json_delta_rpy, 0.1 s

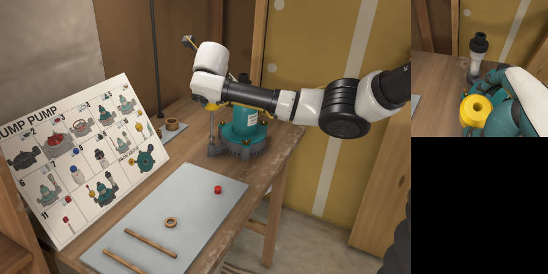R 434 -647 1001, 33 -30 -89, -65 -76 1, 45, tips 15 15 124, 24 75 126, 6 75 125, -10 43 56, -22 42 51. Base. Camera 373 227 1410, 8 -85 -52, -100 -10 0

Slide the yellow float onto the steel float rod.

{"arm": {"position": {"x": -0.2, "y": 0.0, "z": -3.0}, "grip": 0.31}}
